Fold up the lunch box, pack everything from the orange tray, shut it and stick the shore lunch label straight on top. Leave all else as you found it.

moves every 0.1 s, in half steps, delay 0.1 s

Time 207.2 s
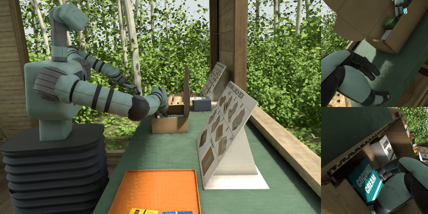C514 R505604571525597500499500600047t513509605i518568605m504568605e475555476 L454583645516599495407517532032t513483605i517438606m504438605e362505652

hold
hold
Re484530507
Re470558512
Re466562516
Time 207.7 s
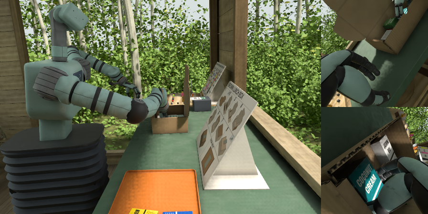C514 R505604571525597500498500600047t513509605i518568605m504568605e474558476 L454583645516599495407517532032t513483605i517438606m504438605e362505652

Re463560522
R499498499t501511499i500494499m500495499e470546520
Rt500501500i500499500m500499500e488516511
Rt500499500i500501500m500501500
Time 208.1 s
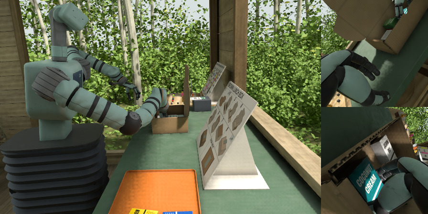C514 R505604571524597500498500600048t513508605i518568605m504568605e467571480 L454583645516599495407517532032t513483605i517438606m504438605e362505652

Rt500499500i500502500m500502500
Rt500499500i500502500m500502500
Rt500498500i500503500m500503500
Rt500493500i500507500m500507500
Rt500495500
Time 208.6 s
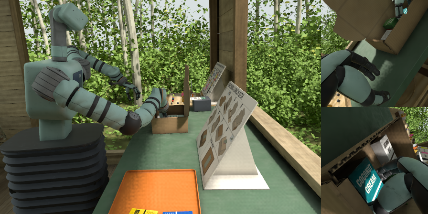C514 R505604571525597500499500600054t513505605i518571605m504571606e467570480 L454583644516599495407517532032t513483605i517438606m504438605e362505652

Rt500497500
Rm499502500
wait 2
Rt500501500
hold
R499496499
R497492500
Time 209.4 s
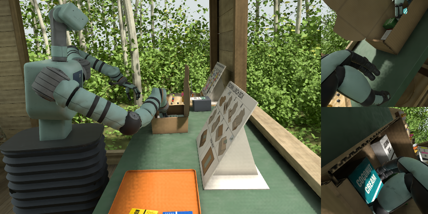C514 R505604571525597500499500600063t513501605i518577605m503577606e467570480 L454583645516599495407517532032t513483605i517438606m504438605e362505652

R499474499
R500440497
R497414497
R494408497
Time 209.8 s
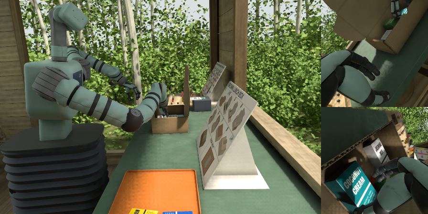C514 R505595571525597500499500600063t513502605i518577605m503577606e469567480 L454583645516599495407517532032t513483605i517438606m504438605e362505652

R495426491
R495460477
R495486460500502500500
R494496445
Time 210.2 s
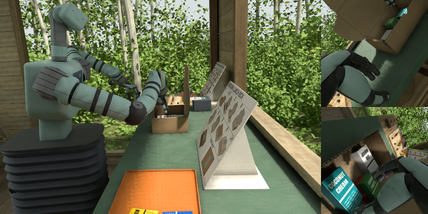C514 R504583566525597500499500600063t513502605i518577605m503577606e473561476 L454583645516599495407517532032t513483605i517438606m504438605e362505652

R493498429500502500500
R491498412499502499500
R490496402499504499500
R489494398500504500500
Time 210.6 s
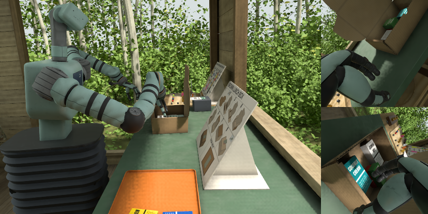C514 R503583548527596499501500600063t513502605i518577605m503577606e471563459 L454583644516599495407517532032t513483605i517438606m504438605e362505652

R489494398500504500500
R489498398e470504413
R490502396497504500500e461504415
R491502398
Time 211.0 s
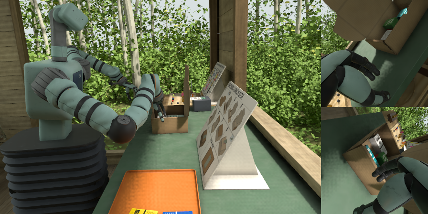C514 R500582529527596499504500600063t513502605i518577605m503577606e466564443 L454583644516599495407517532032t513483605i517438606m504438605e362505652

R491502395500504500500
R490500391500504500500
R490498391499504499500e436484418
R489496389499504499500e430482423
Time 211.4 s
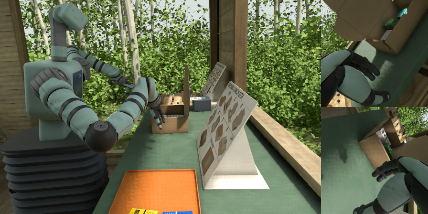C514 R499583506528596498507500600063t513502605i518577605m503577606e455562424 L454583644516599495407517532032t513483605i517438606m504438605e362505652

R489496389e427476426
R489498392497504500500e424472434
R490498394499506499500
R490496396e422482455
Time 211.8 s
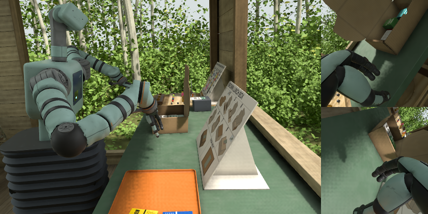C514 R496582482529596497509500600063t513502605i518577605m503577606e438558408 L454583644516599495407517532032t513483605i517438606m504438605e362505652

R490498396500504500500e426488465
R487500396499504499500e427486470
R487500396499504499500e430486475
R489500395497504500500e437488483
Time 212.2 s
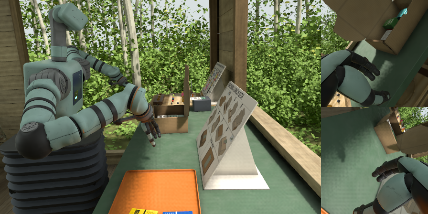C514 R494582457530595497512500599063t513502605i518577605m503577606e417553398 L454583644516599495407517532032t513483605i517438606m504438605e362505652

R489498395497504500500e441492487
R490498394499506499500e451496492
R493498394499506499500e459498495
R491498395e466498496
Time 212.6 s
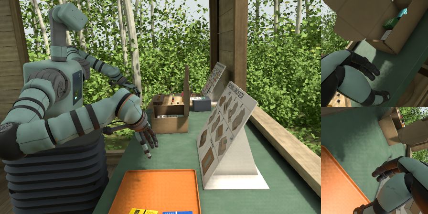C514 R492582437531595496515500599063t513502605i518577605m503577606e408553396 L454583644516599495407517532032t513483605i517438606m504438605e362505652

R489498395499504499500
R489498392499506499500
R487498391
R486500395497504500500
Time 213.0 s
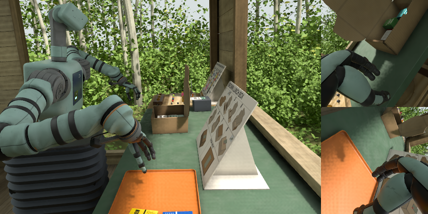C514 R489582411532595495517499598063t513502605i518577605m503577606e401552395 L454583644516599495407517532032t513483605i517438606m504438605e362505652

R486500398497506500500
R487498396499506499500
R487498399
R488500409497504500500
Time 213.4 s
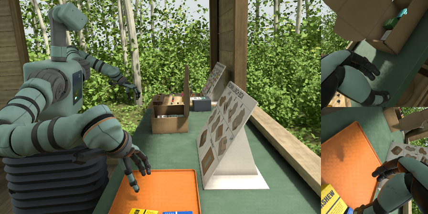C514 R487582392532595494520499598063t513502605i518577605m503577606e401550395 L454583644516599495407517532032t513483605i517438606m504438605e362505652

R492500433497504500500
R495498469
R497498491
hold
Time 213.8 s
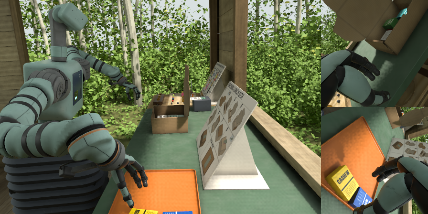C514 R486583380532594493521500598063t513502605i518577605m503577606e405548395 L454583644516599495407517532032t513483605i517438606m504438605e362505652

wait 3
R499498501
hold
hold
R501534521t500501500i500498500m500498500
R506568538500502500500t500502500m500499500
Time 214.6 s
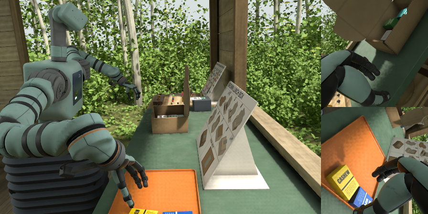C514 R486584381532594492522500598063t513502605i518577605m503577606e404550395 L454583644516599495407517532032t513483605i517438606m504438605e362505652

R506572530t500508500i500494500m500497499
R502562517t500501500i500499500m500500499
R498552507t500508500i500494500m500496500
R499540501t500498500i500502500m500499500
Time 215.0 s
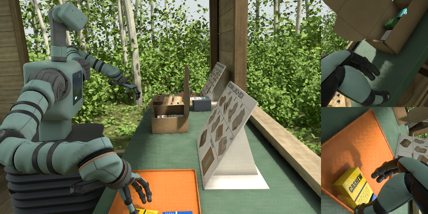C514 R487600386532594492523500597056t513506605i518573605m503575605e404560398 L454583644516599495407517532032t513483605i517438606m504438605e362505652

R497520500
R497504500m500501500
hold
hold
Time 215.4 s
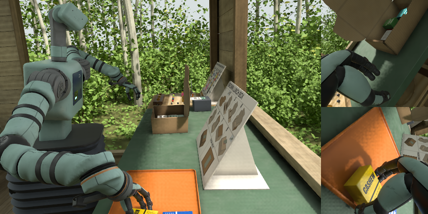C514 R487604386532594492523500597056t513506605i518574605m503574605e404561399 L454583644516599495407517532032t513483605i517438606m504438605e362505652

Rt500501500i500497500m500497500
Rt500504500i500495500m500495500
Ri500495500m500495500
Ri500495500m500495500
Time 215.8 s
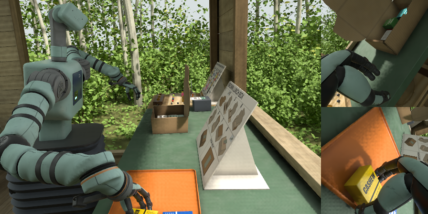C514 R487604386532594492523500597051t512507605i518571605m503571605e404561399 L454583644516599495407517532032t513483605i517438606m504438605e362505652

Rt500504500i500495500m500495500
Ri500495500m500498500
Ri499500500m500501500
Rt501503500i500498500m500499500
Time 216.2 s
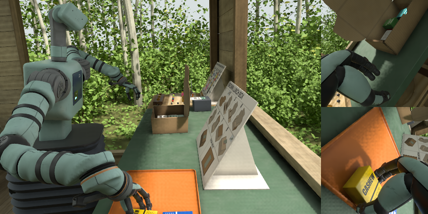C514 R487604386532594492523500597046t512509605i518567605m503568605e404561399 L454583644516599495407517532032t513483605i517438606m504438605e362505652

Rt501510499i500493499m500496499
Rt502518498i500488498m500493499
Rt502519497i499487498m500493499
Rt502520497i499486498m500492499
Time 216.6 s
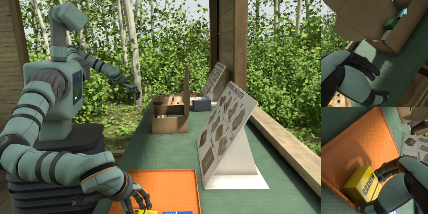C514 R487604386532594492523500597043t512510605i518566605m503567605e404561399 L454583644516599495407517532032t513483605i517438606m504438605e362505652

hold
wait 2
R500466500
R500434500
R497420503
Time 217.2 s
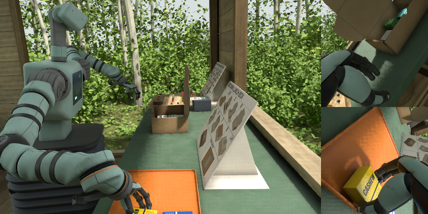C514 R487601386532594492523500597043t512510605i518565605m503566605e404560398 L454583644516599495407517532032t513483605i517438606m504438605e362505652

R500422508
R499444523
R502472540500498500500
R504486560500496500500
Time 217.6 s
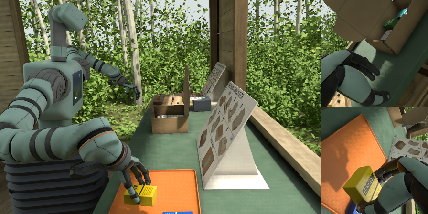C514 R488586390532594492523501597043t512510605i517565605m503566605e402552395 L454583644516599495407517532032t513483605i517438606m504438605e362505652

R506488577501496499500
R507490592501496499500
R509492602501496499500
R509492605501496499500
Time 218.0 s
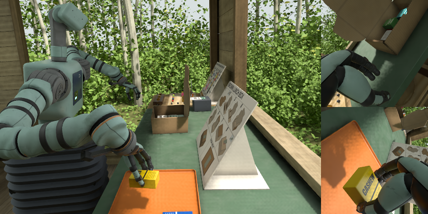C514 R490584408532594492520501598043t512510605i517565605m503566605e400553396 L454583644516599495407517532032t513483605i517438606m504438605e362505652

R510492604503496500500
R510494604503496500500e523508503
R509494605501496499500e530508505
R509492605501494499500e537504504
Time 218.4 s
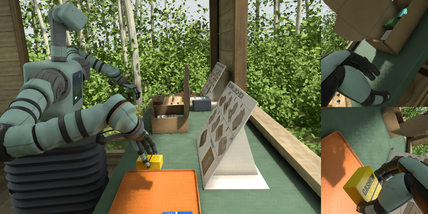C514 R492584428532594493518501598043t512510605i517565605m503566605e403554396 L454583644516599495407517532032t513483605i517438606m504438605e362505652

R509492605e547500505
R507494603501496499500e553504510
R506492602501494499500e559502513
R506492602e563508517
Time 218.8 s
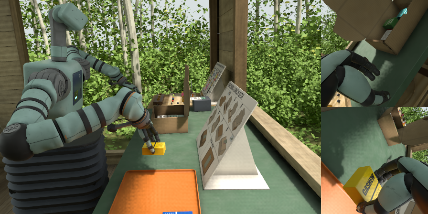C514 R494583451533594494515501599043t512510605i517565605m503565605e413554397 L454583644516599495407517532032t513483605i517438606m504438605e362505652

R506492602503496500500e569514523
R504494603503494500500t501521496e574520532
R506496605e578524542
R510496606501496499500e581528553
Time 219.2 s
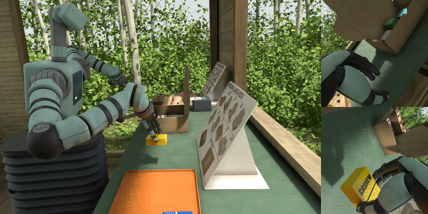C514 R495582473532595495511501599043t512510605i517565605m503565605e428556402 L454583644516599495407517532032t513483605i517438606m504438605e362505652

R510496606501496499500e580528562
R509496605501494499500e579526569
R510496604e574524573
R510496604501496499500e569522581
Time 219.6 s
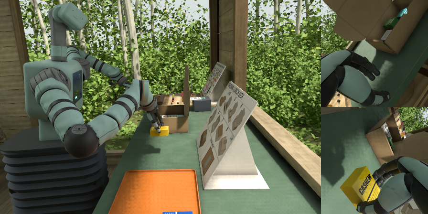C514 R498582497533594496508501600042t512510604i517565605m503566605e446561415 L454583644516599495407517532032t513483605i517438606m504438605e362505652

R507496603501496499500e563518587
R507496603501496499500t500520496e557514589
R510494604501494499500e551508592
R511494602e544504593
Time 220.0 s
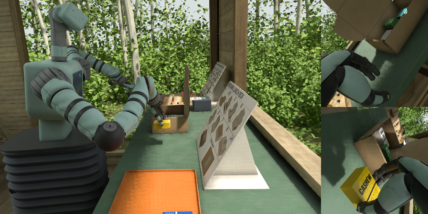C514 R500582520533594497506501600042t512510604i517565605m503566605e460565433 L454583644516599495407517532032t513483605i517438606m504438605e362505652

R510496601501496499500e537502594
R509496602501496499500e530500596
R510496604501496499500e524494598
R507496603501496499500e519490598
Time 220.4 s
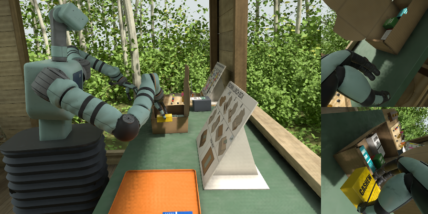C514 R503582546533595499502501600042t511510604i517565605m503566605e470564459 L454583645516599495407517532032t513483605i517438606m504438605e362505652

R504494603501496499500e513488598
R506492596500496497500
R505494581500496497500
R502494548
